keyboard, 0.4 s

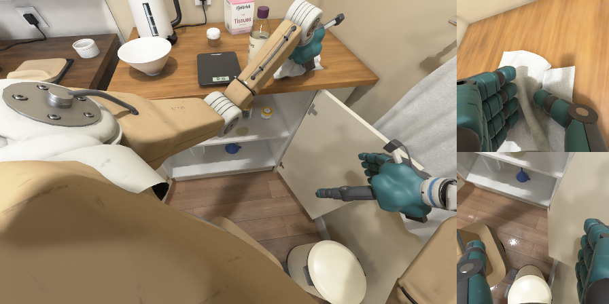R 369 474 199, -20 85 49, 91 -3 42, 156, tips 0 -96 181, 43 93 184, 14 93 184, -14 93 184, -43 93 184. L 308 357 687, 43 67 60, 37 48 -80, 26, tips 0 15 178, 43 -37 185, 14 -37 185, -14 -37 185, -43 -37 185. Camera 1286, 0 84 54, 100 0 0

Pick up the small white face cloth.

L> s2 i2 e3 j2 x1 index 0 5 0 middle 0 5 0 ring 0 5 0
